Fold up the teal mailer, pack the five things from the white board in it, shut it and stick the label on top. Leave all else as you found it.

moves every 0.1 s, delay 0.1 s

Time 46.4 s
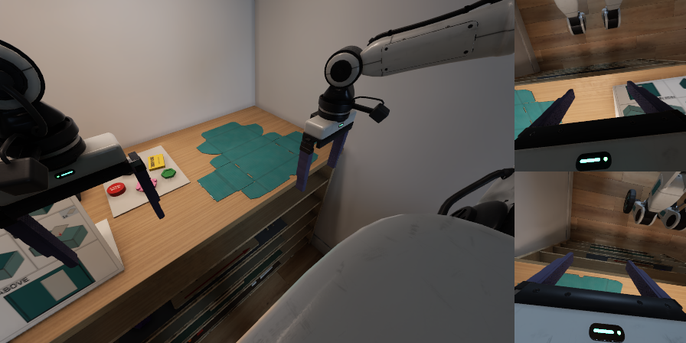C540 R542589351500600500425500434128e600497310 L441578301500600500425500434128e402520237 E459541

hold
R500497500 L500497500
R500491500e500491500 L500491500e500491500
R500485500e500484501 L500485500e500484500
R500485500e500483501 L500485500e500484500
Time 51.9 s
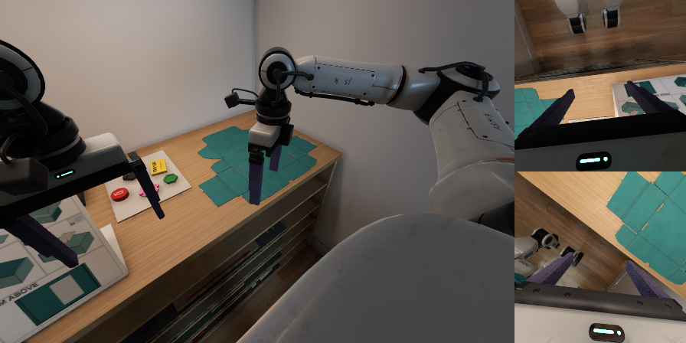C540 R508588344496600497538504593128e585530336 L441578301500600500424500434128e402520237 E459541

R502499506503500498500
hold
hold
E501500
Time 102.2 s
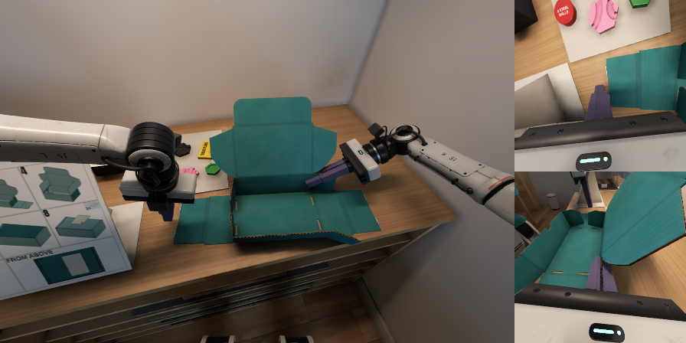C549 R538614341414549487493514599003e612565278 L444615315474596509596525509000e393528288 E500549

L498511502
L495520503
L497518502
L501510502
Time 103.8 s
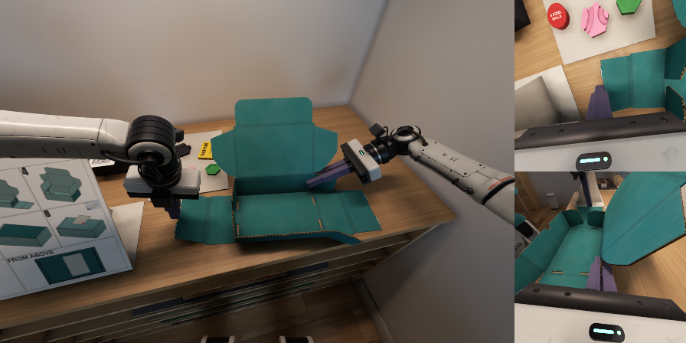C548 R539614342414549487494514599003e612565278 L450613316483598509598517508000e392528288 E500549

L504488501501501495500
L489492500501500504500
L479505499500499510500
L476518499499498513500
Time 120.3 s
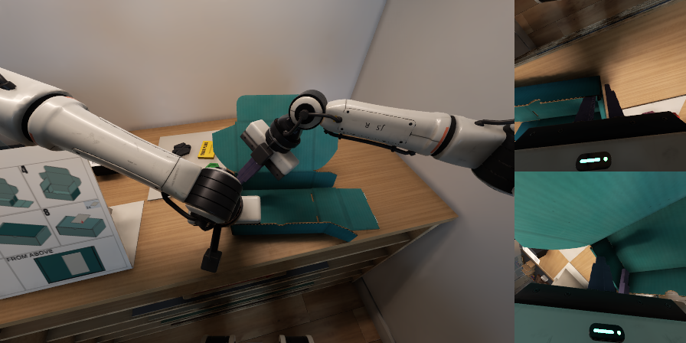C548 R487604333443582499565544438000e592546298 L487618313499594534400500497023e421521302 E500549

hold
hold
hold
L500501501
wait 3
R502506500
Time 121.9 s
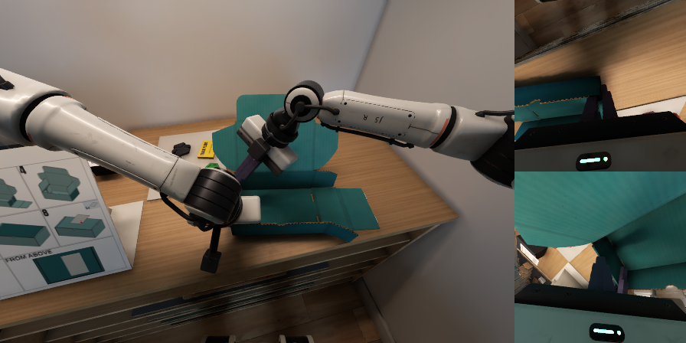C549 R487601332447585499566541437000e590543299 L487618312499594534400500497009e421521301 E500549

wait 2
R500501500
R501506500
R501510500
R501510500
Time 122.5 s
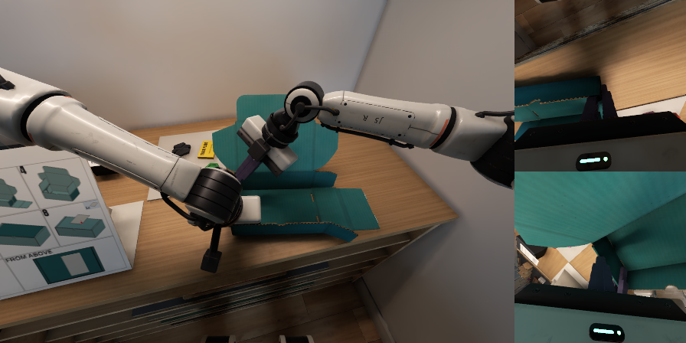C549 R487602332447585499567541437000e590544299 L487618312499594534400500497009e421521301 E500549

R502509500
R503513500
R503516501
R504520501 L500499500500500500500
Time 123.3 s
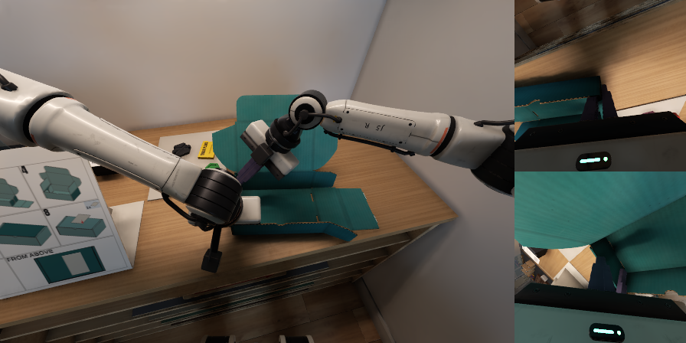C548 R487604332443582499565544438000e592546298 L487618313499594534400500497009e421522302 E500549

hold
hold
hold
hold
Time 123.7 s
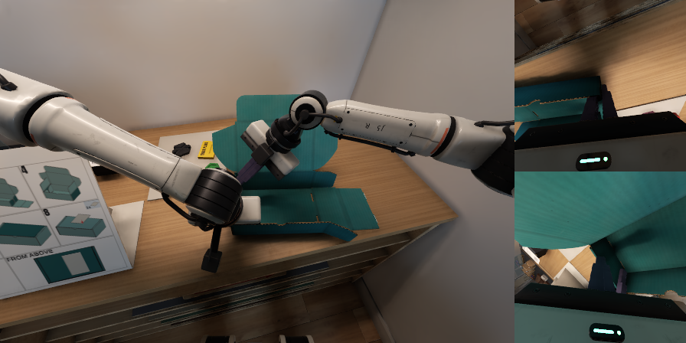C548 R487604332443582499565544438000e592546298 L487618313499594534400500497009e421522302 E500549

hold
hold
L500499500500500500504
hold
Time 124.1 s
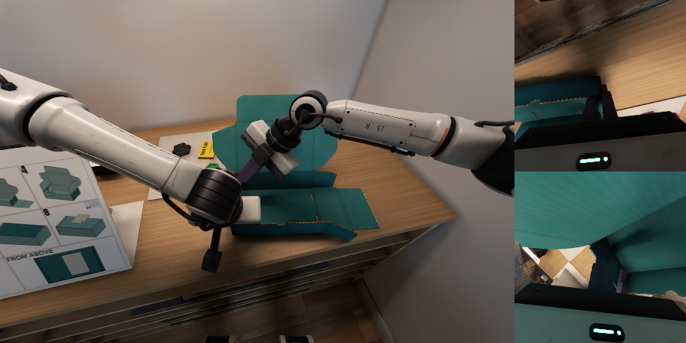C548 R487604332443582499565544438000e592546298 L487618313499594534400500497009e421522302 E500549

hold
hold
hold
hold
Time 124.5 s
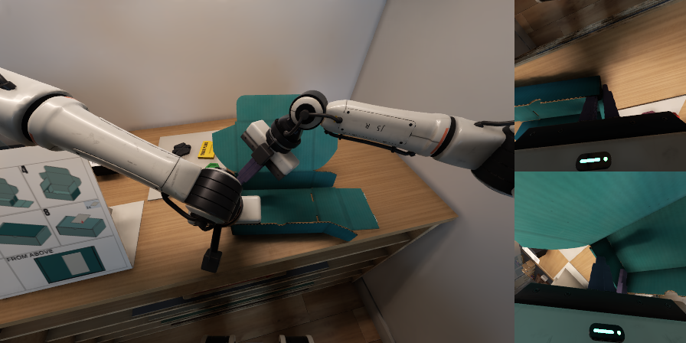C548 R487604332443582499565544438000e592547298 L487618313499594534400500497013e421521302 E500549

hold
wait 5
R502507500
R499494500 L500501501500500500494
R496490500
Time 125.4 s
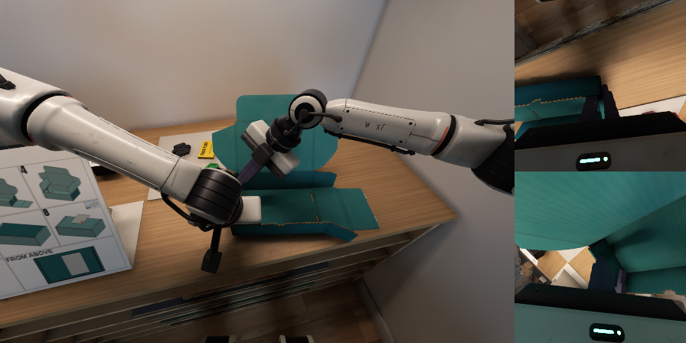C548 R488604332446584498566541437000e592546298 L487617312499594534400500497013e421521301 E500549

R497492500
R500498500 L500500500500500500500
hold
hold
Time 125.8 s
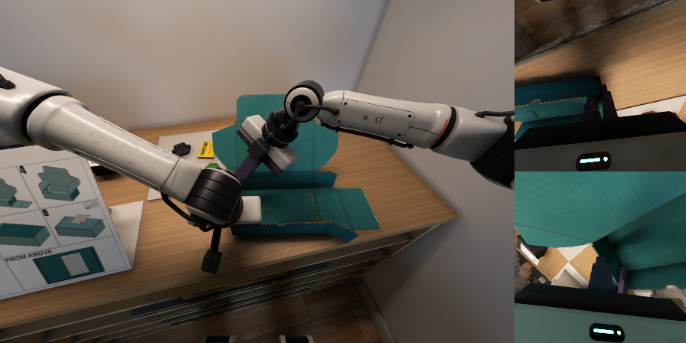C549 R487601332447585499566541437000e590543299 L487617312499594534400500497009e421521301 E500549

L500501500500500500497
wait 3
R500501500
R500506500
R501510500
R501511500
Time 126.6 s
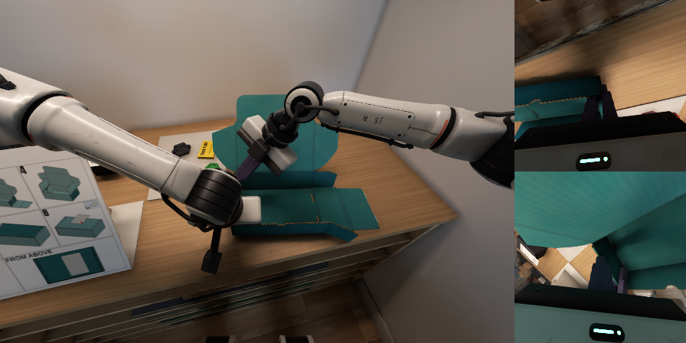C549 R487602332447585499566541437000e590544299 L487618312499594534400500497009e421521301 E500549

R502510500
R503514501
R504518501
R505522501
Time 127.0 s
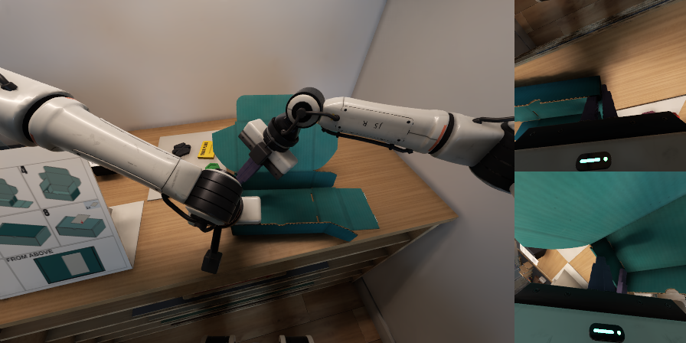C548 R487604332445584499566542438000e591545299 L487618313499594534400500497009e421521302 E500549

R505525501 L500500500
hold
R505525501
hold
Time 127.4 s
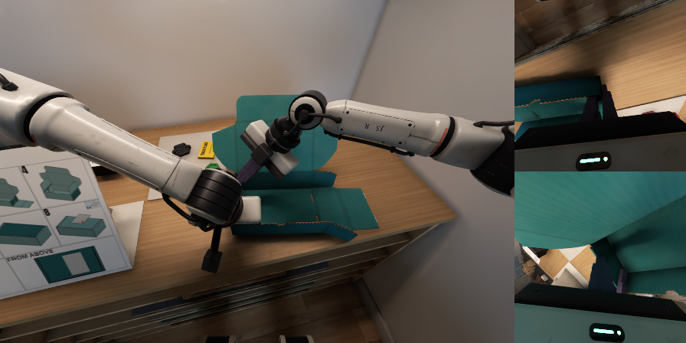C548 R487604332443582499565544438000e592547298 L487618313499594534400500497009e421522302 E500549

hold
hold
R505525501
L500500500500500499504
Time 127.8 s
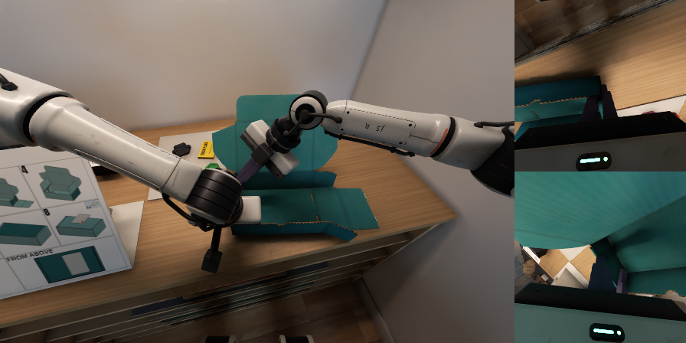C548 R487604332443582499565544438000e592547298 L487618313499594534400500497009e421522302 E500549

hold
hold
hold
hold
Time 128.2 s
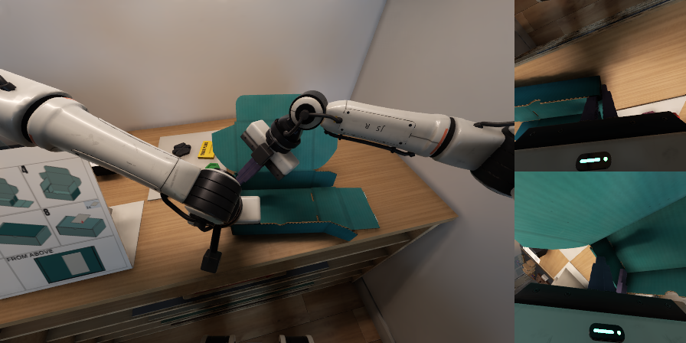C548 R487604332443582499565544438000e592547298 L487618313499594535400500497009e421522302 E500549

hold
hold
L500500500499500500514
L500500500499500500504
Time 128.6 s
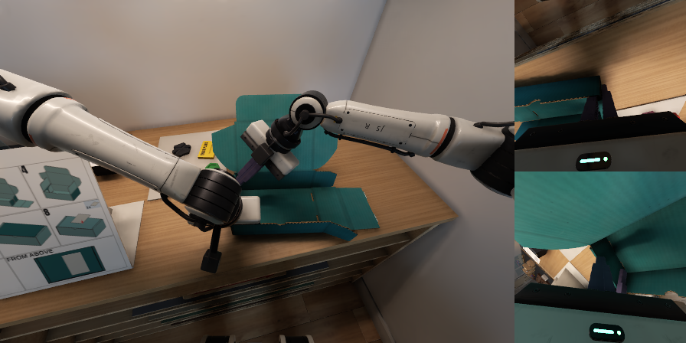C548 R487604332443582499565544438000e592547298 L487618313499594535400500497009e421522302 E500549

L500500500500500500500
hold
hold
hold
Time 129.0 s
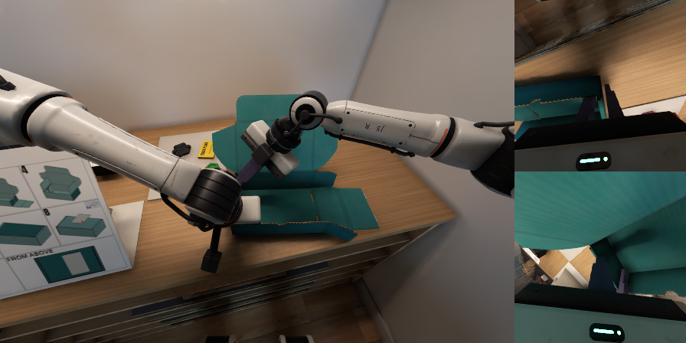C548 R487604333443582499565544438000e592547298 L487617313499594535400500497014e421521302 E500549

hold
hold
hold
hold
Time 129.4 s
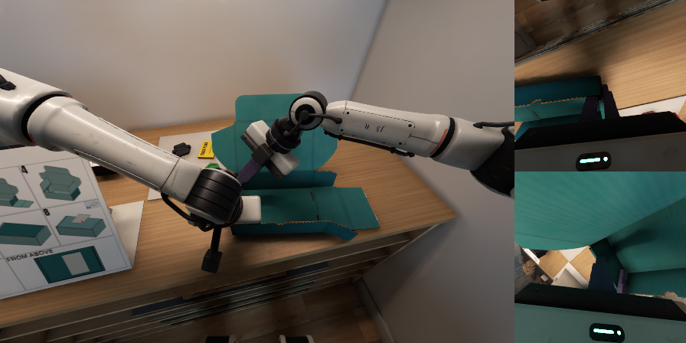C548 R487604333443582499565544438000e592547298 L487617313499594535400500497013e421521302 E500549

hold
hold
hold
hold
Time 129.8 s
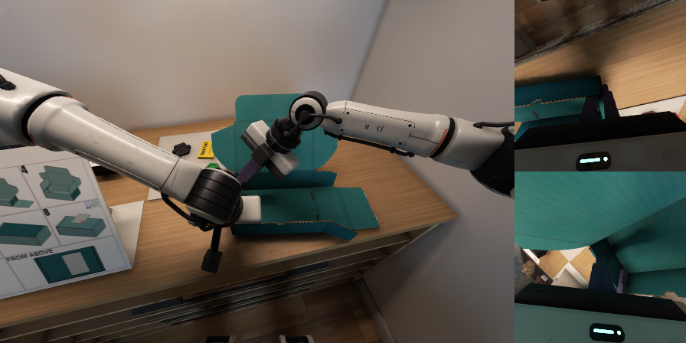C548 R487604332443582499565544438000e592547298 L487617313499594535400500497013e421521302 E500549

hold
hold
hold
hold
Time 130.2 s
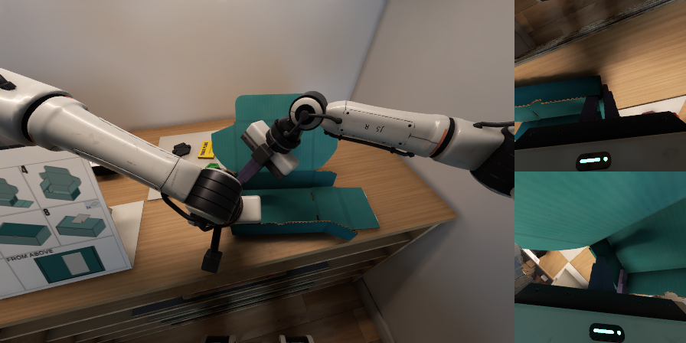C548 R487604332443582499565544438000e592547298 L487617313499594534400500497013e421521302 E500549

hold
hold
hold
R504513500 L499501500500500500487
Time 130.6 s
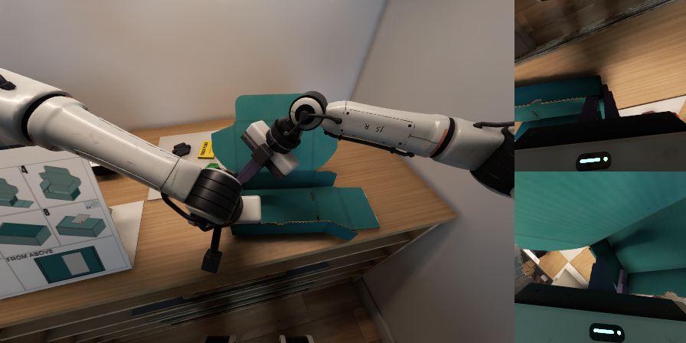C548 R487604332443582499565544438000e592547298 L487617313499594534400500497013e421521302 E500549

R505502500
R509485499502497494500
R515468499506494494500
R529473498511489491500 L500501500
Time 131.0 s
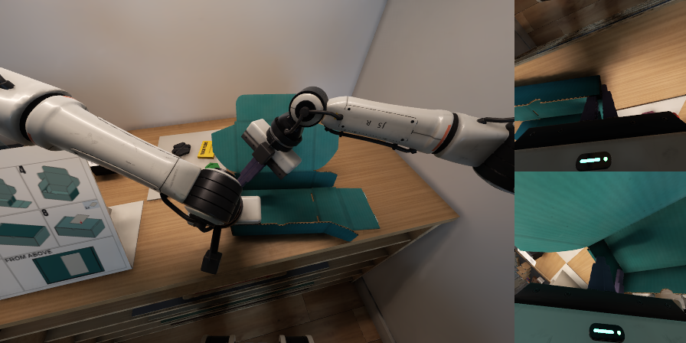C549 R490602331447585498568541439000e592544298 L487617312499594534400500497009e421521301 E500549

R539489496514483489500
R544496497515481488500
R545497497515481487500e523482487
R544496497515482487500
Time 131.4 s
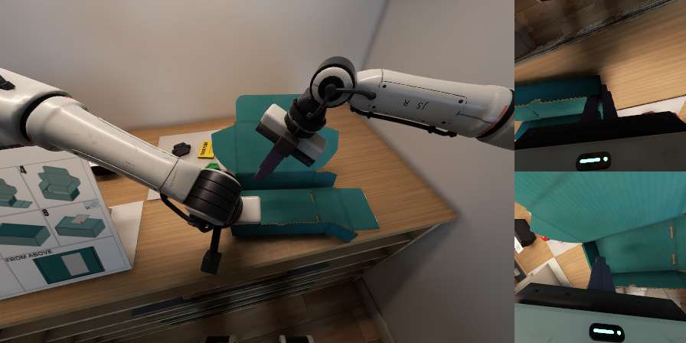C549 R505594330460591506585539464000e600536295 L487617312499594534400500497009e421521301 E500549

R544496498515482487500
R544498499514482488500
R546500501514484488500
R551505506511491488500
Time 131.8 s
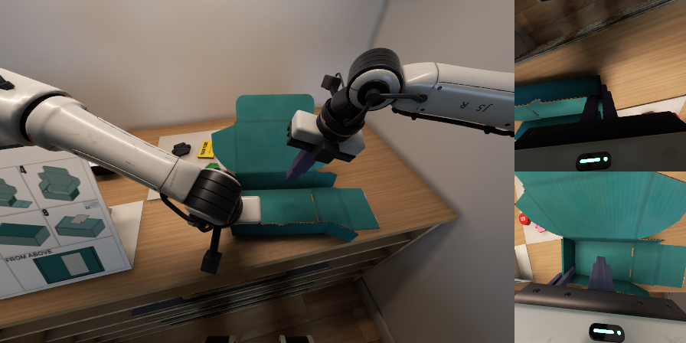C548 R525592329474595519596527497000e611530287 L487617312499594534400500497009e421521301 E500549

R557510512508499489500
R559514515506503490500
R555515513505503491500e519502477
R534509508504502495500
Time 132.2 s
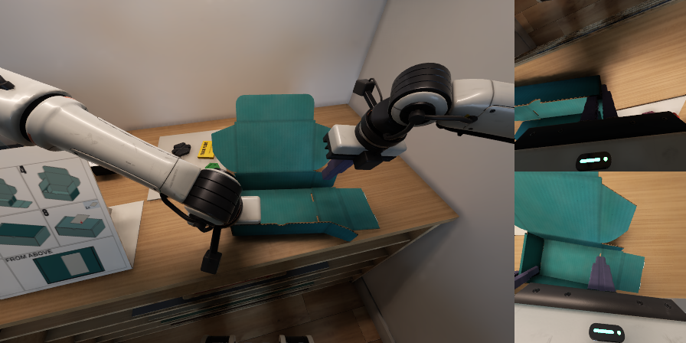C549 R549596334489594531599510506000e622531276 L487617312499594534400500497009e421521301 E500549

R511502503
hold
hold
R500501500
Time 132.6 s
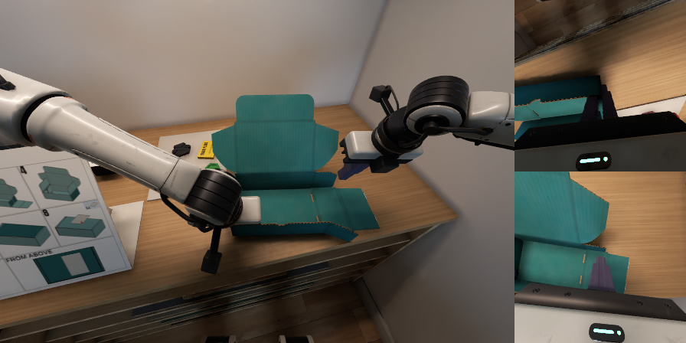C548 R558598336493594534600506505000e625531272 L487618312499594534400500497009e421521301 E500549

hold
R501506512
R502517534
R501528541
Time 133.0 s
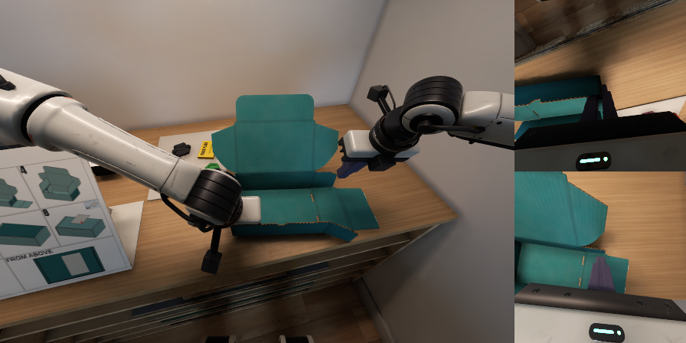C548 R558600340493594534600506505000e625532273 L487618312499594534400500497009e421521302 E500549

R499535530500499500500
R498528507
R498521475
R492519459495500499500e505502494
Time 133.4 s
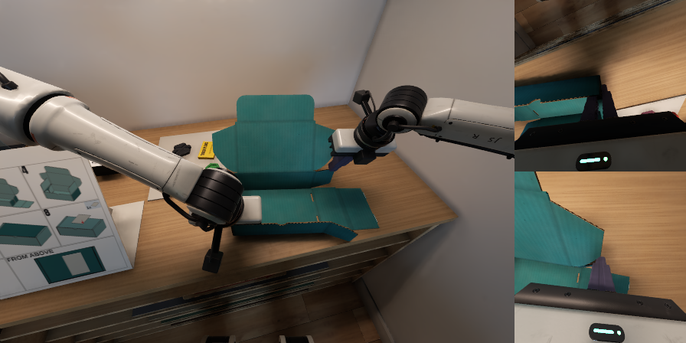C548 R558607350493593537600506505000e620536279 L487618313499594534400500497009e422521302 E500549

R479519458490499499500
R468518468487499500500
R463517480487499501500
R465517491490499500500
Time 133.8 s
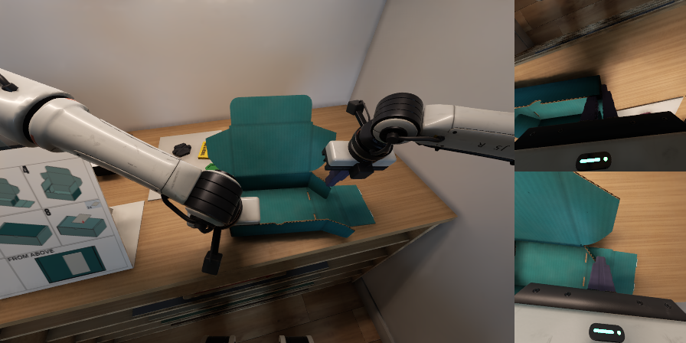C548 R550608337494596528600505504000e620535280 L486618313497594534400499494009e421522302 E500549

R470515499494499500500
R475507506
R480500510
R485500512
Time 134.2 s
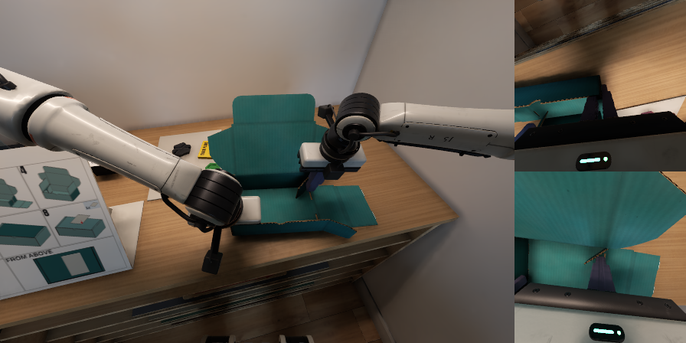C548 R538612336495598520600505504000e610536288 L487618312498594535400500496009e421521302 E500549

R491500510
R496500506
hold
R508493496
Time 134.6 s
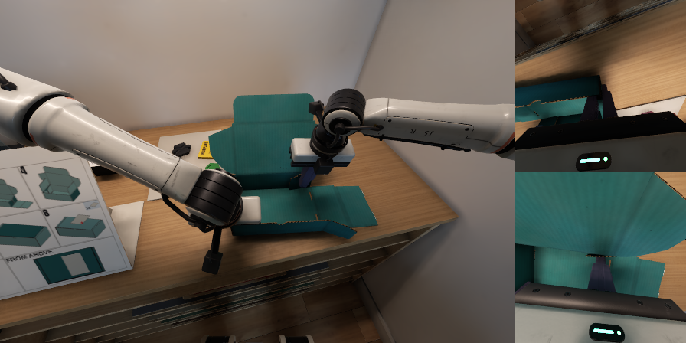C549 R535612340494598520600505504000e605537292 L487618312499594535400500496009e421521302 E500549

R524480486e524487482 Le501501500
R533473478
R533476474499500501500
R527484467496499502500
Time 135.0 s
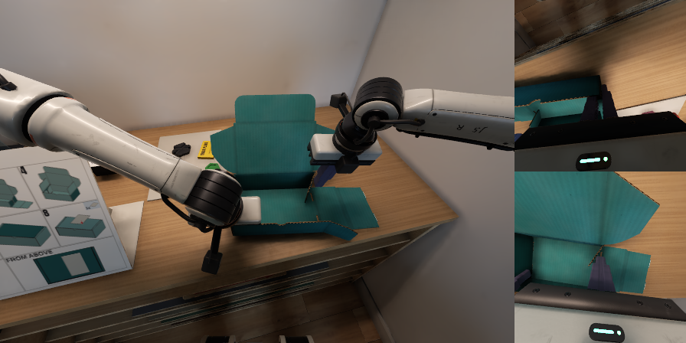C548 R545603333493598521600506504000e613533285 L487618312499594535400500497009e421521302 E500549

R518494455491499503500
R512500446488500503500
R510501443487500503500
R504505446489499503500e515502478
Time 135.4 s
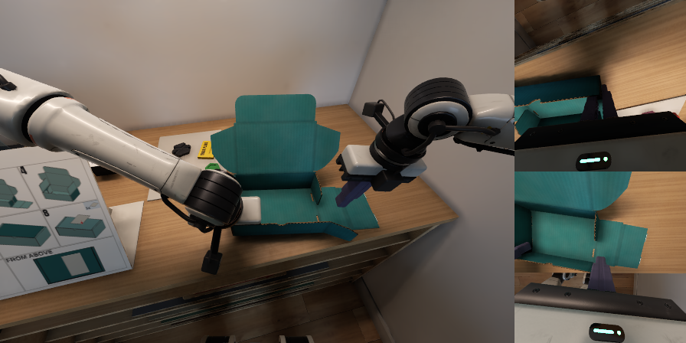C549 R552600313489599509599511504000e625532272 L487618312499594535400500497009e421521301 E500549

R495514453492499502500e508504488
R492524468e501507498
R498532489
R505527507
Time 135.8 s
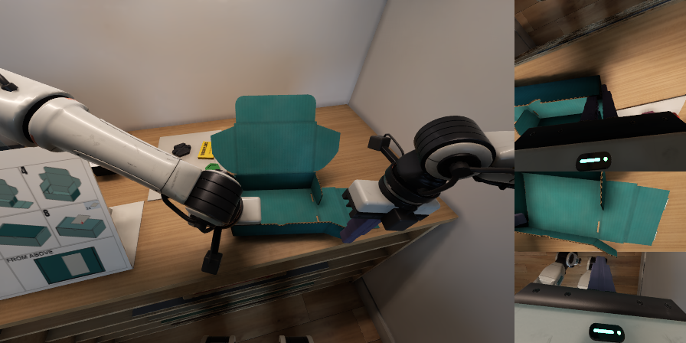C548 R551608296486599500599514504000e629534266 L487618312499594535400500497009e421521302 E500549

R511512518
R512500524
R509497527
R500497528
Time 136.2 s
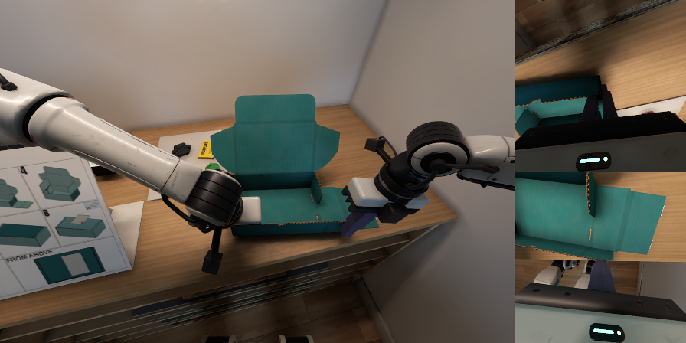C548 R555613305486599499599514503000e629537266 L487618312499594535400500496009e421521302 E500549

R489497529
R480497526
R474498518e479498526
R472499509e481498522
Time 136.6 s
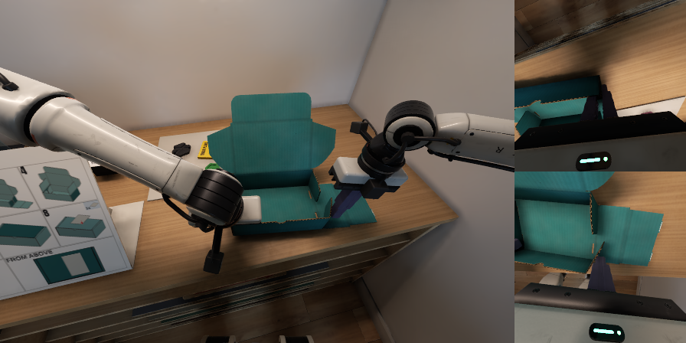C549 R549612316486599499599514504000e623537275 L487618312498594534400500495009e421522302 E500549

R473500500e484498517
R476500493
R480501487
R486502486
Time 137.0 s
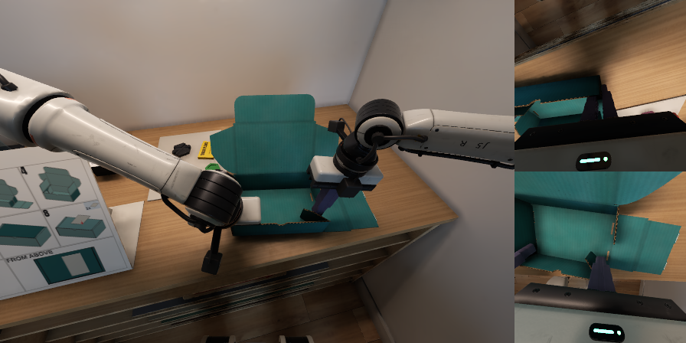C549 R539612315487599500599513503000e616536283 L487618312499594535400500497009e421522301 E500549

R492501489
R496501493
hold
R508493505
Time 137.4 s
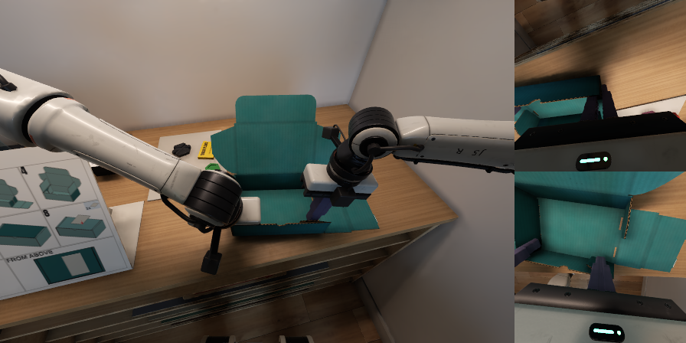C549 R535612311486599500599514503000e614536284 L487618312499594535400500497009e421522301 E500549

R523479517
R536471521
R543473514501500498500
R548484511503501494500
